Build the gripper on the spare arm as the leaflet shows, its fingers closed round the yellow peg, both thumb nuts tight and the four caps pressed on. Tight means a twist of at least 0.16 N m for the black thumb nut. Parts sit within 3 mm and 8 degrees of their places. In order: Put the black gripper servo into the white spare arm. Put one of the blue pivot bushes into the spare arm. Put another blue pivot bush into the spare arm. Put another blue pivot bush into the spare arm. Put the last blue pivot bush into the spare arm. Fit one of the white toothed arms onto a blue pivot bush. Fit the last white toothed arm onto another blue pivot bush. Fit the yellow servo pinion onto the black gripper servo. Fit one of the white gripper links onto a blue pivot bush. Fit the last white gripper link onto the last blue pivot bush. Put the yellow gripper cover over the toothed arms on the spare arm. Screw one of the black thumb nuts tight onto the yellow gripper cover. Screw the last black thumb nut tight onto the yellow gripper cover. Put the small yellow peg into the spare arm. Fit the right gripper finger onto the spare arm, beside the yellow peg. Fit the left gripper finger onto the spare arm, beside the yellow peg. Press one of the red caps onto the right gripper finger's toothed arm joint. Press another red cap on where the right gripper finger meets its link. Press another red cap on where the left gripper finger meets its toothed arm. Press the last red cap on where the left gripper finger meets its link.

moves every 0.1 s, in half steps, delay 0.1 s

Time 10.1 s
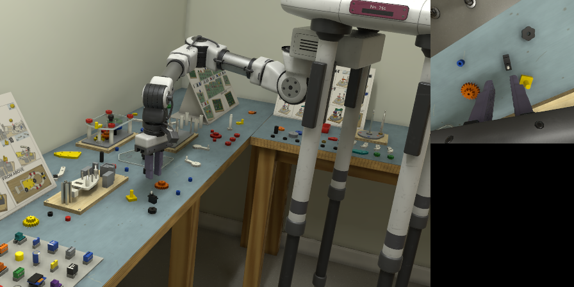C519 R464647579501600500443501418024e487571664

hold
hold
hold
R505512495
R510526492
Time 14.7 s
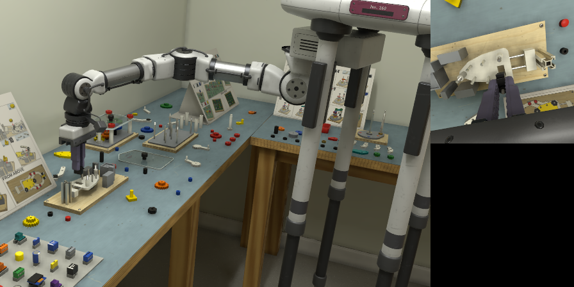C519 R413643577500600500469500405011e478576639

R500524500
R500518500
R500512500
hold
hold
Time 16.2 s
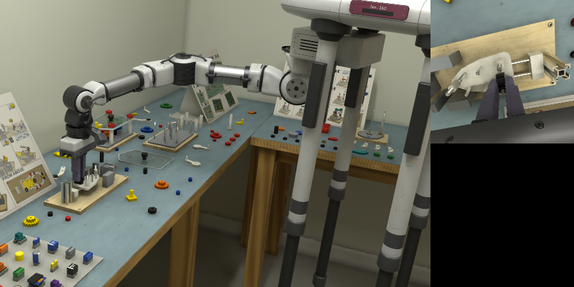C519 R413651577499600500469500405011e478580639

R500512500
R500512500
hold
R500504500
hold
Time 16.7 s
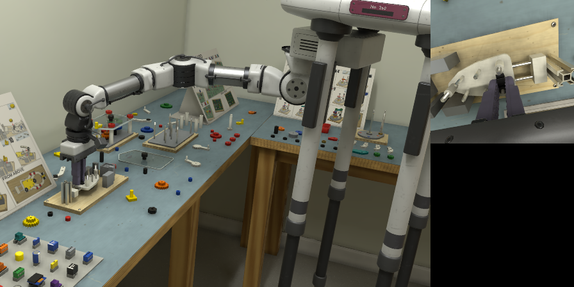C519 R413653577499600500469500405011e478581639

hold
R500502500500500500513
hold
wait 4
R500496500
R500480500
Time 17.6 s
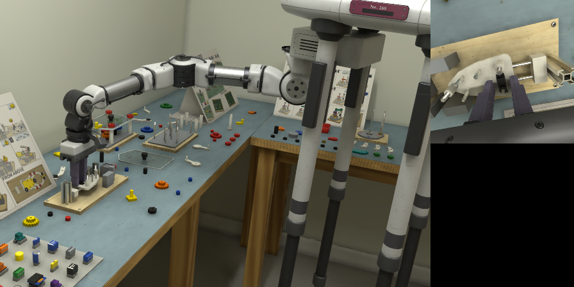C519 R413653577499600500469500405024e478581639

R500464500
R500454500
R502452500500502500500
R512454502500506500500
R527456508500512500500
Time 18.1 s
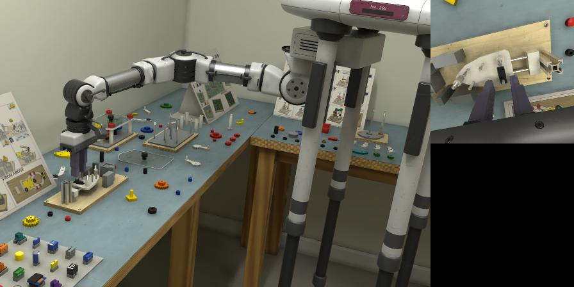C519 R413644577498600500468500405024e478575640

R550464515500522498500
R570472519500530498500
R593480524500540498500
R610486529500548500500
R624496534498554498500
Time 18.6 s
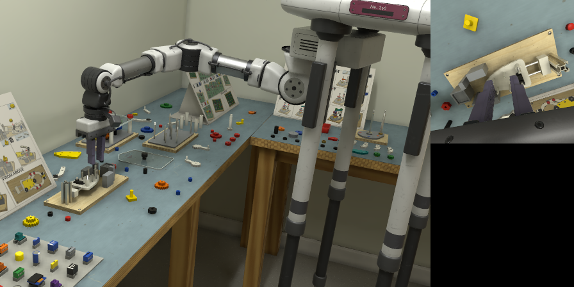C519 R430636581499600501446500416024e484568656

R631504536498558498500
R636512535498558498500
R634520534500558498500
R630530533501556496500
R620540531499552496500
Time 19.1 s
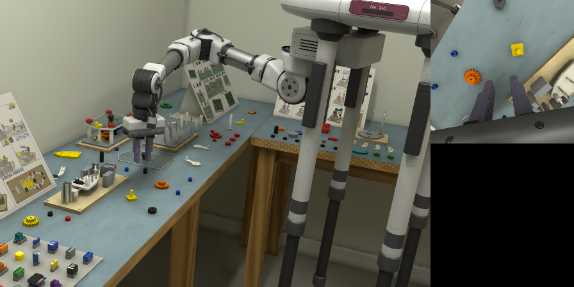C519 R462639590499600500413499452024e494563674

R601548525498544498500
R576552520498534498500
R547550512500520498500
R523540505500510498500
R508524502
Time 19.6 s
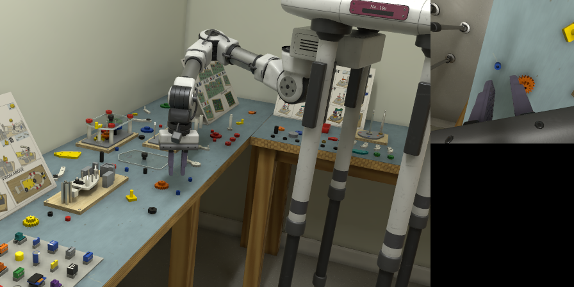C519 R482651595500600500402500479024e498566680

R502508500
hold
hold
R501512494
R503526486
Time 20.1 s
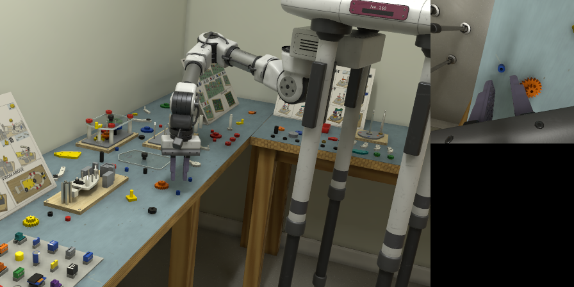C519 R482653595500600500402500480024e498567680

R504534482
R501534484500500502500
R500530490
R501526496
R500518498
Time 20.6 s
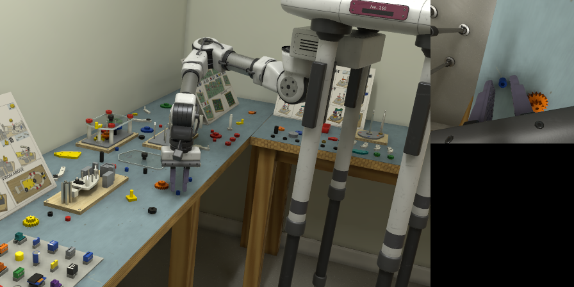C519 R483661592500600500402500480024e494572676

R500512500
hold
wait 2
R500500500500500500476
hold
hold
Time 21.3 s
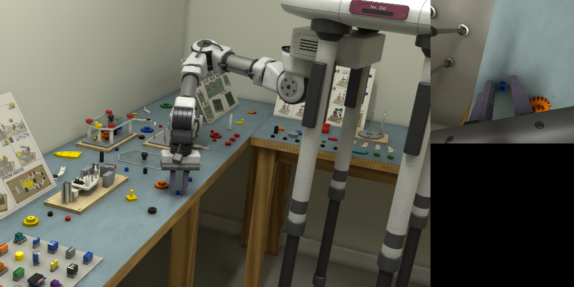C519 R483663592500600500402500480024e494573676

hold
hold
hold
R500488500
R496464499
R476440499500504500500e506474501
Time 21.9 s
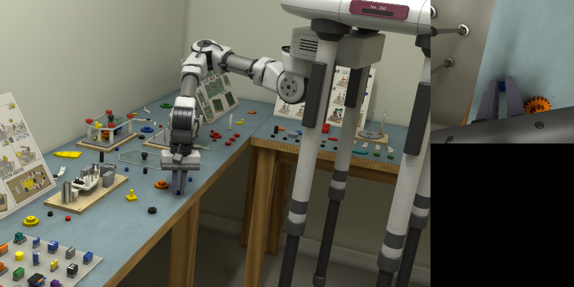C519 R483661592500600500402500480011e494571676

R444426496500508500500
R411426496500514500500
R387434495500518500500
R375446494502520500500
R367458492502520500500
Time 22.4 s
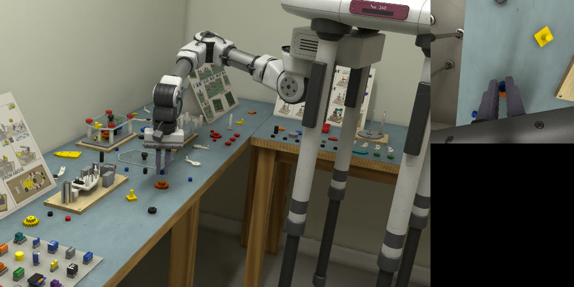C519 R464644591500600500400500491011e493565673

R365468492500520500500
R367478492500520502500
R376488494500518502500
R389498495502516502500
R405508496502514502500
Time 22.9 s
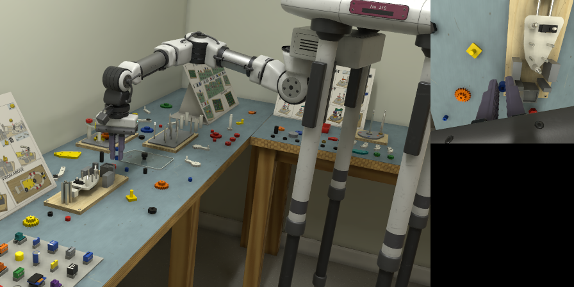C519 R432637589501600499400501507011e485567659

R423520496502512502500
R447530499500508502500
R471536500
R488532499
R496518499
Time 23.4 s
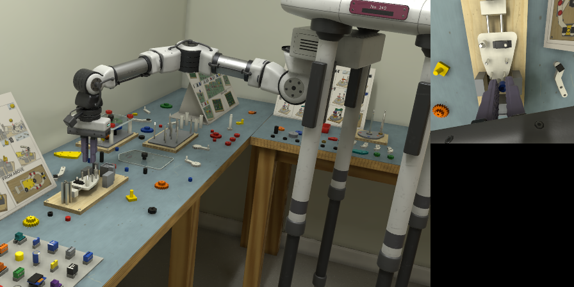C519 R417643588500600500401500515011e481572651

R500506500
hold
hold
hold
R500504500500502502500
R500508500
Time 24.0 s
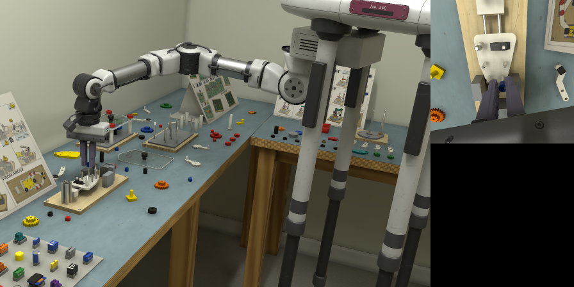C519 R417644588500600500401500515011e481573651

R500510500
R500510500
R500510500
R500510500
R500512500
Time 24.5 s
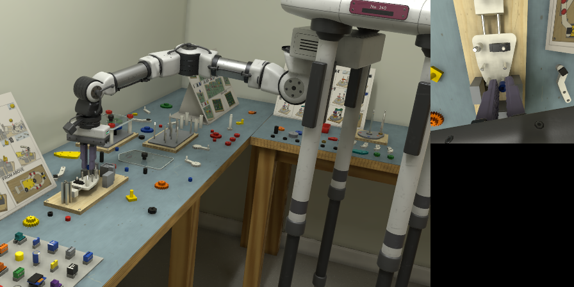C519 R417647588499600500401499515011e481574651

R500512500
R500512500
R500512500
R500512500
R500512500
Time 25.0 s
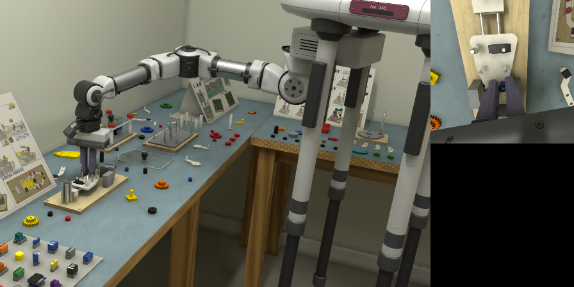C519 R417650588499600500401499515011e481575651

R500512500
R500514500
R500510500
hold
hold
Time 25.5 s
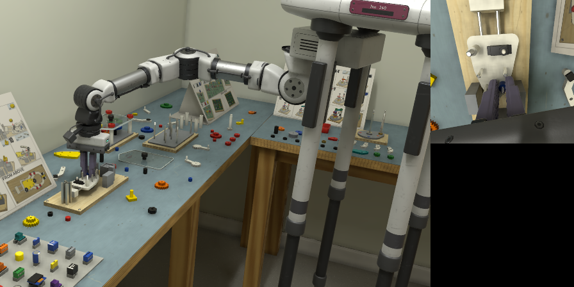C519 R417652588499600500401499515011e481577650

R500502500502498500510
R500502500502498500507
R500502500500500500500
hold
hold
hold
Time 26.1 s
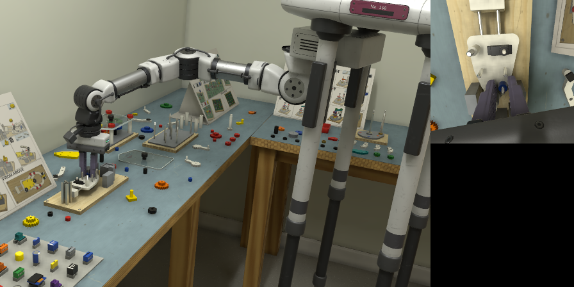C519 R417653588499600500401499515018e481577650

R500496500
R500480500
R500462500
R500452500
R504452503
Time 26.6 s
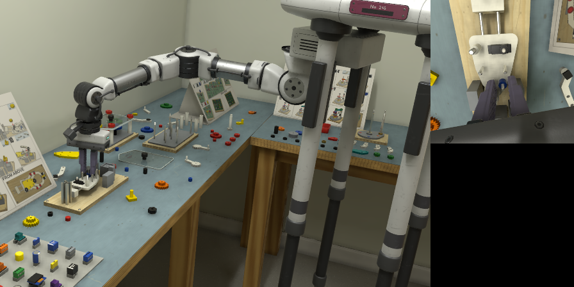C519 R417648588499600500401499515018e481574651

R519454508
R537460516500498500500
R560468527
R578476537500498498500
R599482545500496498500
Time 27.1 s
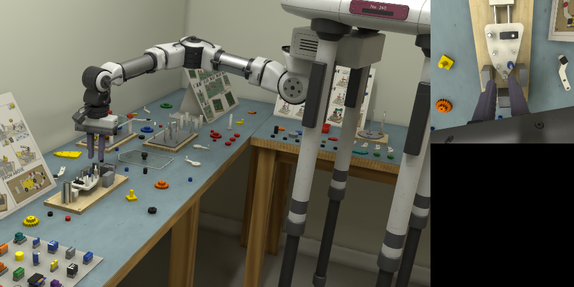C519 R426638592498600500401498514018e486566662

R616488551
R627496555498496498500
R633504559498496498500
R634512561500496498500
R633518559500496498500
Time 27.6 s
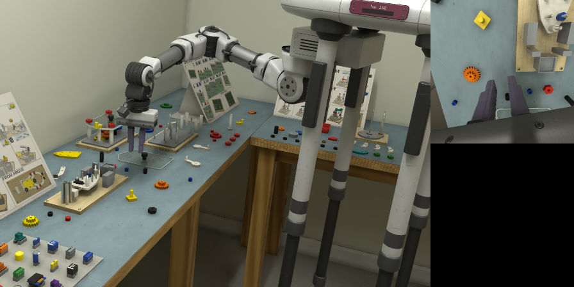C519 R455636606498600500401498511018e503560684

R631528558501496496500
R623536555499496496500
R607546547498496498500
R583550534
R553552521500498498500
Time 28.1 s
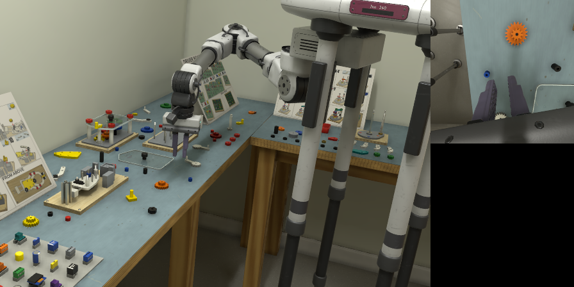C519 R485645619499600500400499507018e522561699

R528544512
R511526504
hold
hold
hold
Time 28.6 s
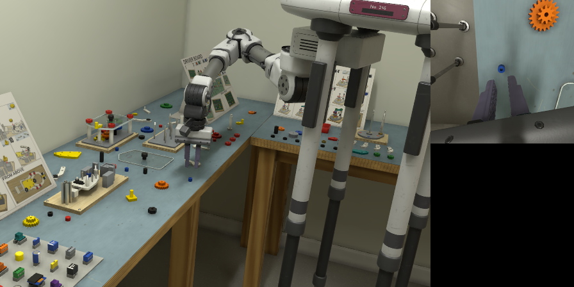C519 R491652622500600500400500507018e523564700

R498502500500500500507
R499514494
R499526487
R499534485500498500500
R499534485
R500532492
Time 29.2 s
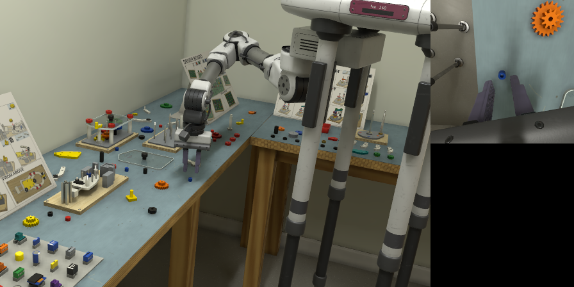C519 R490658619500600500400500506025e519568699

R499526496
R500518498
R500510500
R500506500
hold
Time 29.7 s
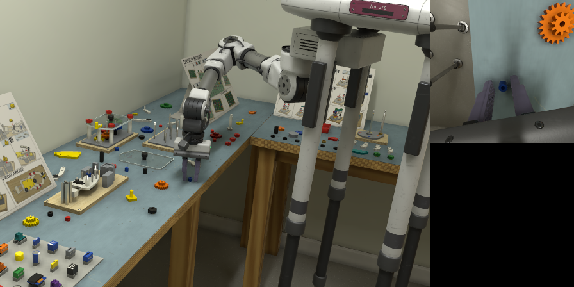C519 R490663618500600500400500506025e517571698

R500500500
hold
hold
R500500500500500500474
hold
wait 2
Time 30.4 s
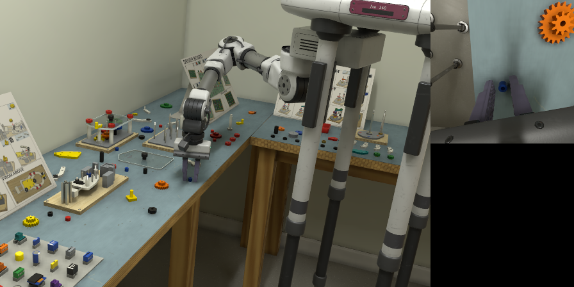C519 R490663618500600500400500506013e517571698

hold
hold
R498488500
R498466500e508488502
R485442493500498500500e503472496
R463426484500494500500e489462485
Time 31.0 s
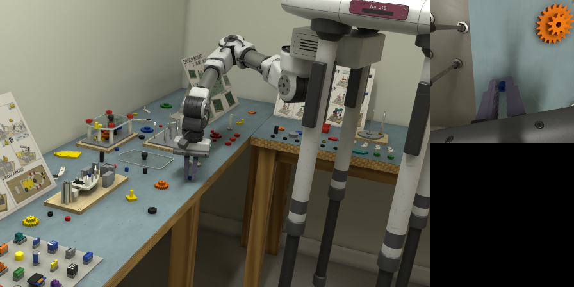C519 R490658618500600500400500506012e518568698

R435422470500490500500e467462471
R411432459500488500500e448474456
R394448449500484500500e434488445
R384460447502482500500e427500438
R382472447502482502500e429506432
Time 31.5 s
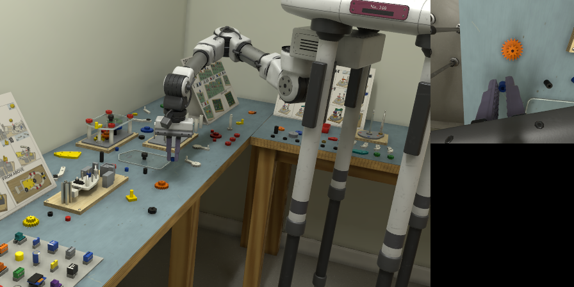C519 R470642609500600500400500495012e505563687

R381480444500484502500e431510428
R383490445500484502500e434512423
R385496445500482502500
R394504451500484502500
R405508457500486502500
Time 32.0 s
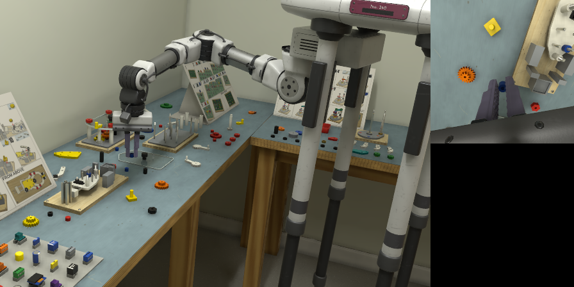C519 R441638595500600500402500480012e489566667

R420512465502488502500
R433518470502490502500
R450524477500494502500
R470532488500496502500
R486528497
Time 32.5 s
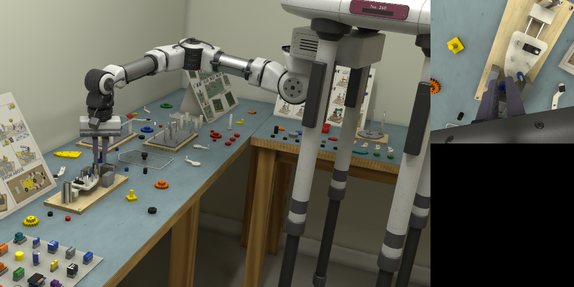C519 R424641586500600500404500472012e482572654

hold
R500504500
hold
hold
hold
hold
